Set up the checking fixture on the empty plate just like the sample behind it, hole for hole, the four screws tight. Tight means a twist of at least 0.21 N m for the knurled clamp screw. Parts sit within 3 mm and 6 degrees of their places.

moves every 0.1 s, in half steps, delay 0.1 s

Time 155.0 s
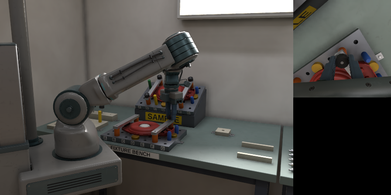C512 R529595569500600501552501414027e527512482

R500500500500590500500e485474506
R498500501501614502500
R498500501501618502500
R498500501501618502500e475462513
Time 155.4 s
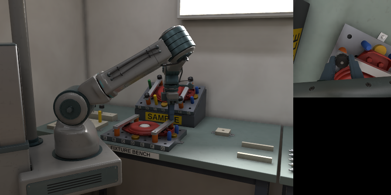C512 R529595569500600501486501401027e523505485

R497500500501618502500
R497500500501618502500e475466516
R497500500501618502500
R497500500501618502500
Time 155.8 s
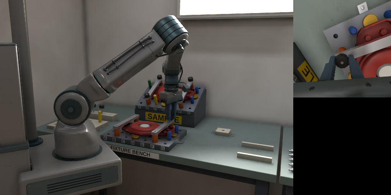C512 R529595569501600502412501452027e518498489

R497500500501620502500e468468521
R497500500500620503500
R497500500500618503500
R497500500500618503500
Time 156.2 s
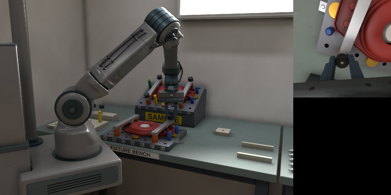C512 R529595569501600501406500534027e511491494

R497500500501618502500e471474524
R497500500501618502500
R497500500500618503500
R497500500500618503500
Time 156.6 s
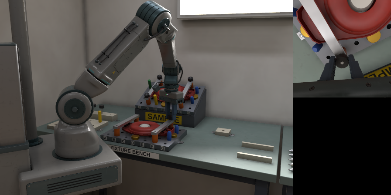C512 R529595569501600501462499592027e504486499

R497500500501618502500e469484522
R497500500501620502500
R497500500501620502500
R497500500501618502500
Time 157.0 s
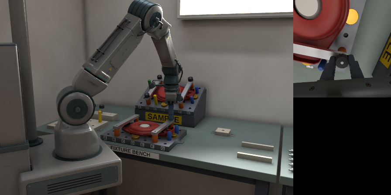C512 R529595569501600501534499594027e498483505

R497500500501618502500e474490522
R497500500501618502500
R497500500501614502500
R497500500501596502500
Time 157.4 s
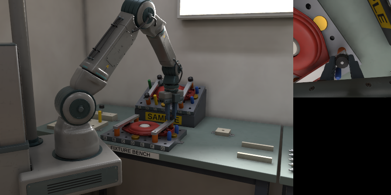C512 R529595569501600501592499539027e492481510

R497500500501570502500
R497500500500538500500
hold
hold
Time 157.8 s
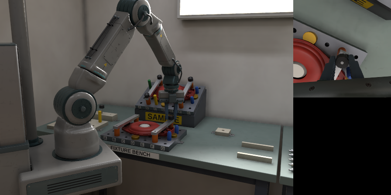C512 R529595569501600502600499507027e490480512

hold
R497500500498498501511
hold
hold
hold
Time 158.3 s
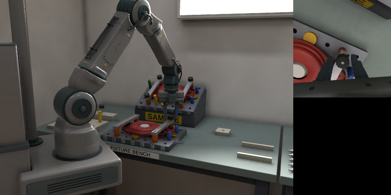C512 R529595569501600501600499507038e490480512

R502500499500474500500
R502500499500430500500e520504480
R502500499500396500500
R499500498500384500500
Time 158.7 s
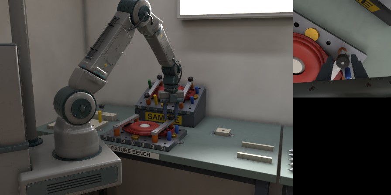C512 R529595569500600501593499537038e493481509

R497500500500382500500
R500500500502382499500e533512471
R503500500502382499500
R502500499500382500500
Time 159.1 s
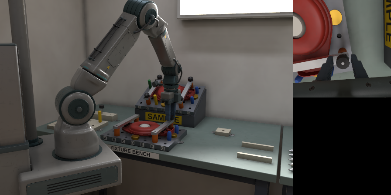C512 R529595569500600502535498594038e499483504

R498500501499382498500e533516474
R500500500499382498500
R502500499499382498500
R500500500500382500500e534524472
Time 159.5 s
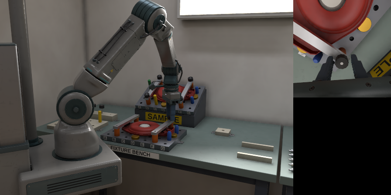C512 R529595569501600501454499589038e505487498

R498500501500382500500
R500500500500382500500
R500500500500380497500e535528474
R500500500500380497500
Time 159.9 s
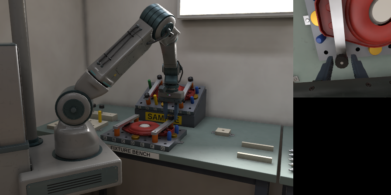C512 R529595569500600501403500525038e512492493

R502500499499382498500
R500500500499382498500e532536476
R500500500499382498500
R502500499500382500500
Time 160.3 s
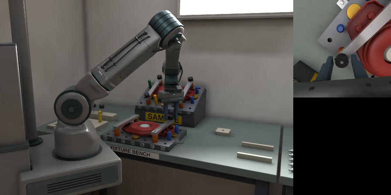C512 R529595569501600501417501445038e519499488

R500498500500382500500e529538482
R500500500499382498500
R500500500500382497500e527540483
R500500500499382498500
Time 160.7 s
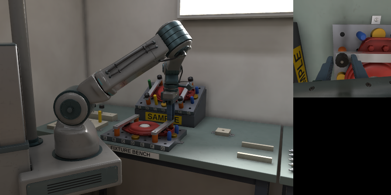C512 R529595569500600501495501400038e524507484

R500500500499394498500
R500500500499416498500e516528491
R500500500500446500500
R500502500500476500500
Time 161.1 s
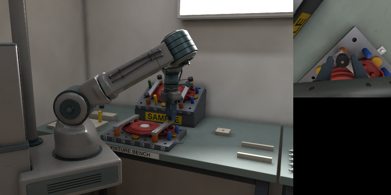C512 R529595569501600501551501414038e528513482

R500500500500494500500
hold
R500500500500500500462
hold
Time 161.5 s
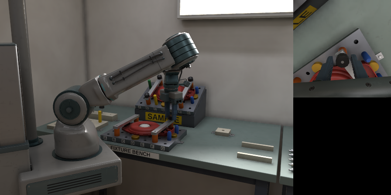C512 R529595569500600501556501417038e528513482

hold
hold
R500500500501526502500
R500500500501570502500
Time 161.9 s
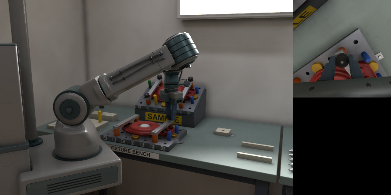C512 R529595569500600501551501414027e527512482

R500500500501604502500e481468511
R500500500501616502500
R500500500501618502500e478464514
R500500500501620502500
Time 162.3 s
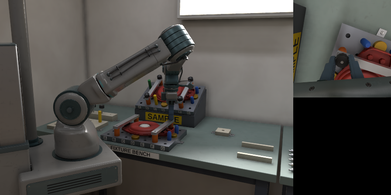C512 R529595569500600501466501406027e523505485

R500500500501620502500e473464517
R500500500501618502500
R499500498501618502500e471466518
R499500498498618501500
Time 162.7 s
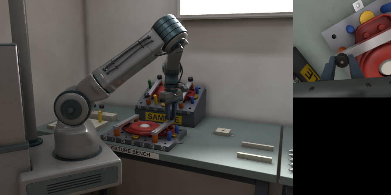C512 R529595569500600502412501453027e517497489

R499500498498618501500
R497500500500618503500e468470524
R497500500501620502500
R497500500501618502500e469474522
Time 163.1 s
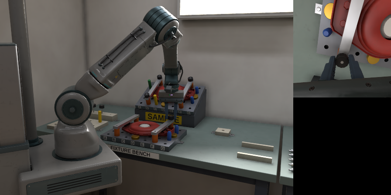C512 R529595569501600502410500544027e510491494

R497500500500618503500
R497500500500618503500
R497500500500618503500
R497500500500618503500e471482524
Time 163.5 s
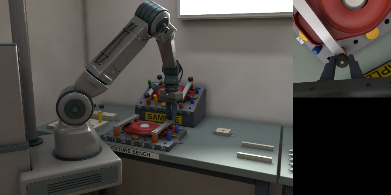C512 R529595569501600501472499596027e504486500

R497500500501620502500
R497500500501620502500
R497500500501618502500e471488524
R497500500501618502500
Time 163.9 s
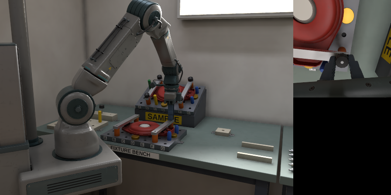C512 R529595569501600501552498585027e497483505

R497500500501618502500
R497500500500618503500
R497500500500606503500e478494521
R497500500500584500500
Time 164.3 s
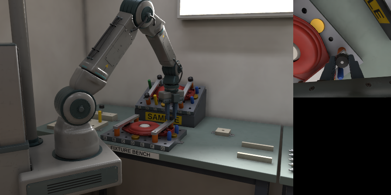C512 R529595569500600501597499524027e492481510

R497500500500554500500
hold
hold
hold
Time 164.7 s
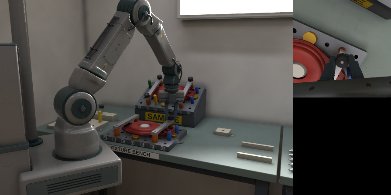C512 R529595569501600501600499507027e490480511

R497500500500500500511
hold
hold
hold
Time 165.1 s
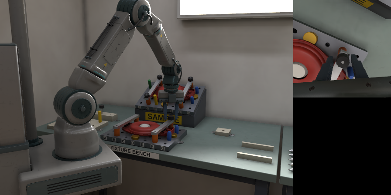C512 R529595569501600501600499506038e490480512

R500500500500474500500
R500500500500430500500
R500500500500394500500e529508476
R502500499500382500500
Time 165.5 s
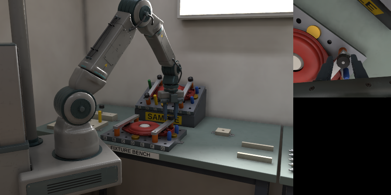C512 R529595569500600501589499546038e493481509

R502500499499382498500
R500500500499382498500e533512474
R498500501500382500500
R502500499500382500500
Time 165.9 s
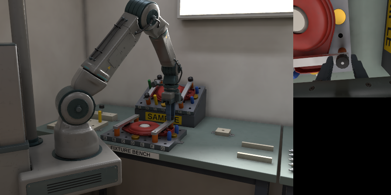C512 R529595569500600501515499599038e499483503

R500500500500382500500
R498500501500382500500e533520471
R500500500499382498500
R502500499500382497500
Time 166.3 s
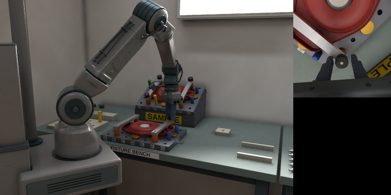C512 R529595569501600501437500577038e506487498

R500500500500380500500e536526471
R500500500500380500500
R502500499499382498500e537532473
R498500501499382498500
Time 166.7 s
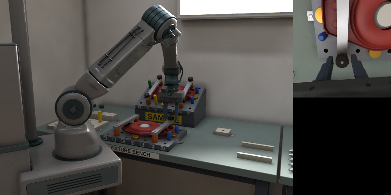C512 R529595569500600501401500514038e512492492

R500500500500382500500
R502500499500382500500
R500500500500382497500e532536476
R498500501500382497500
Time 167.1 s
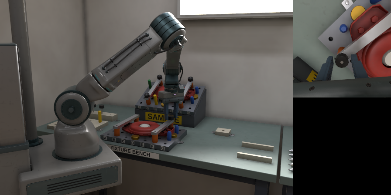C512 R529595569500600501423501436038e519499488

R500500500499382498500
R500500500499382498500e527538483
R500500500499382498500
R502502499500382500500
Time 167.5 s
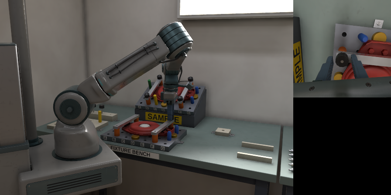C512 R529595569501600501495501400038e524507484

R500500500500394500500e521536487
R500500500500416500500
R500500500499446498500
hold
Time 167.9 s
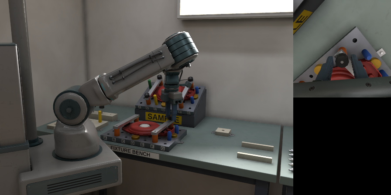C512 R529595569501600501555501417038e528512482

R498500501500494500500
hold
R500500500500500500462
hold
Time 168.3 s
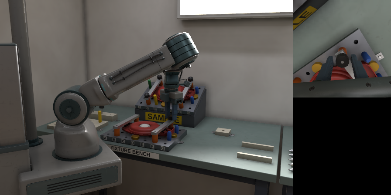C512 R529595569500600501556501417027e528513482

hold
hold
R500500500501524502500
R500500500501570502500e491482504
R500500500501604502500
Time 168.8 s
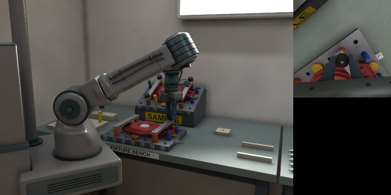C512 R529595569500600501546501411027e527511483

R498500501501616502500e480466510
R498500501501618502500
R498500501501620502500
R497500500501620502500e475464516
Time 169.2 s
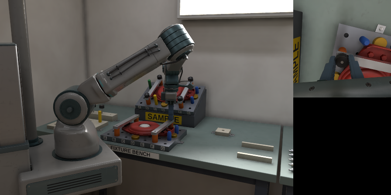C512 R529595569500600501467501406027e522503486

R497500500501618502500
R497500500501618502500
R497500500501618502500e469466522
R497500500500618503500
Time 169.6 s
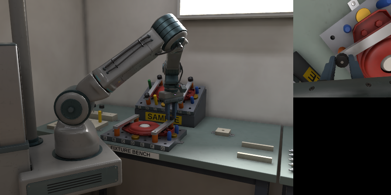C512 R529595569501600502404501472027e516496490

R497500500500618503500
R497500500500618503500e469472525
R497500500500620503500
R497500500500620503500
